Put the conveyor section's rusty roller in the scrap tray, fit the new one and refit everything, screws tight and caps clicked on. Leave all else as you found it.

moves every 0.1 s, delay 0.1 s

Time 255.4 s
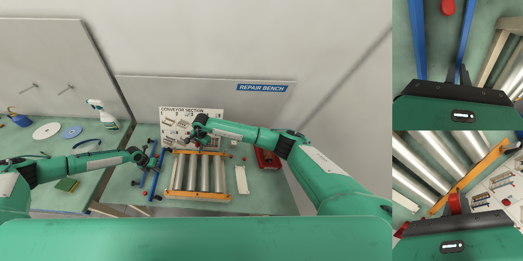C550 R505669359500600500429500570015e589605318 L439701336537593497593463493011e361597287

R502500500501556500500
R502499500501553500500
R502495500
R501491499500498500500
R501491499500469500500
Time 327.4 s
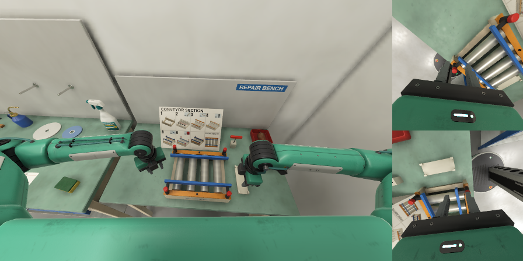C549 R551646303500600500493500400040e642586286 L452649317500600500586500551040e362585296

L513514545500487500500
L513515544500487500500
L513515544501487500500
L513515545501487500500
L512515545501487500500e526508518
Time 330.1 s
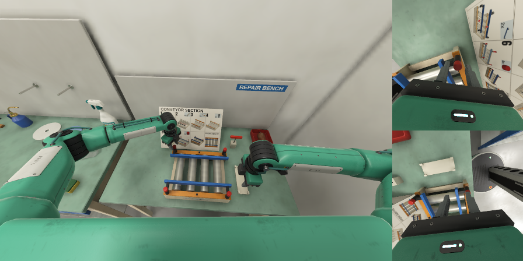C550 R551646302500600500493500400040e642585286 L465669362500600500556500583040e388595313

hold
hold
L500499499500500500460
L500499499
hold
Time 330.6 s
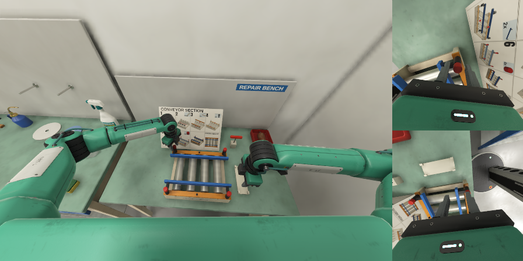C550 R551646302500600500493500400040e642586286 L465671362500600500556500583027e388597313

hold
hold
hold
L499502499
L499505499
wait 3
L500500499
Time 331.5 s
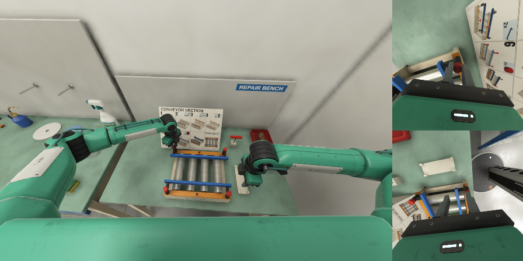C549 R551646303500600500493500400040e642586286 L465672363500600500556500583021e388597313

L500497499
hold
hold
hold
hold
L500496499
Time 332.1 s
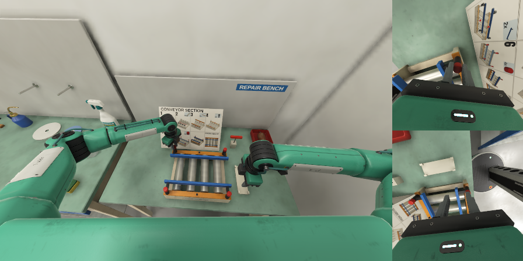C550 R551646302500600500493500400040e642585286 L465671362500600500556500583021e388597313

L500495499
hold
hold
L500494499500500500519
hold
hold
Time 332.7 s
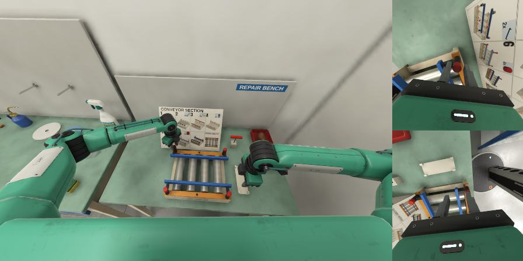C550 R551646302500600500493500400040e642585285 L465670362500600500556500583039e388597313

hold
L499499499
L499492499
L499483499
L497473500e496486504
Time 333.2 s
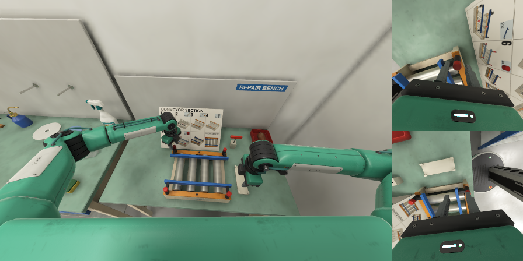C550 R551646302500600500493500400040e642585286 L465668362500600500556500583040e388596313

L493467504e494482504
L487465510e492481503
L482468515
L480471517
L482477514
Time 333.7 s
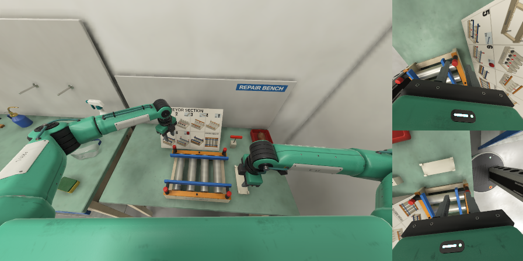C550 R551646302500600500493500400040e642586286 L459651367500600500556500583040e384587314

L487483510
L492489505
hold
L499498500
hold
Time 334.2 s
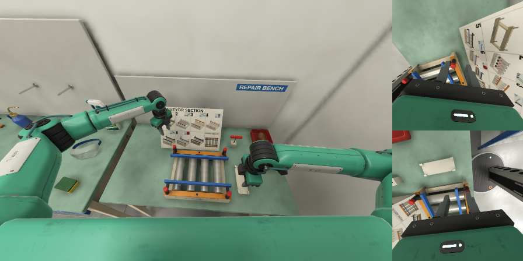C550 R551646302500600500493500400040e642585286 L454645372500600499556501583040e381583314

hold
hold
hold
L499501499
hold
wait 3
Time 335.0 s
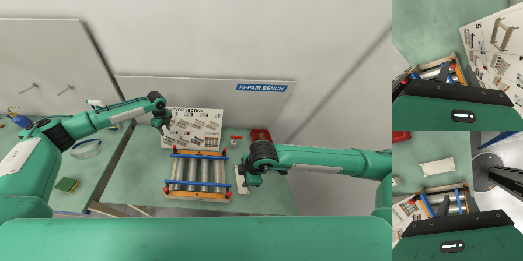C550 R551646302500600500493500400040e642585286 L454646372500600500556500583040e381583314

hold
hold
hold
hold
hold
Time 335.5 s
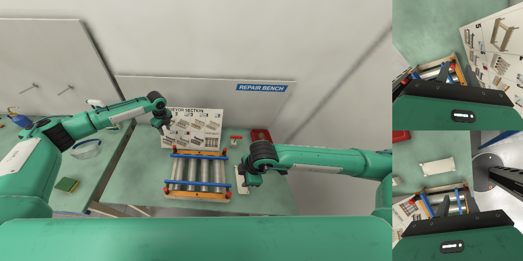C550 R551646302500600500493500400040e642585286 L454646372500600500556500583040e381583314

hold
hold
hold
hold
hold
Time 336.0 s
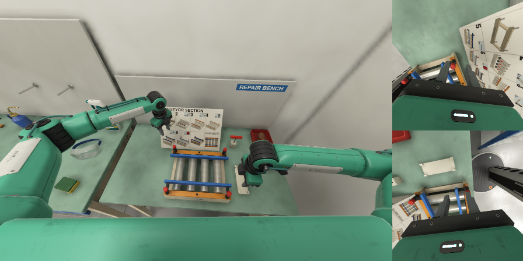C550 R551646302500600500493500400040e642585286 L454646372500600500556500583040e381583314

done
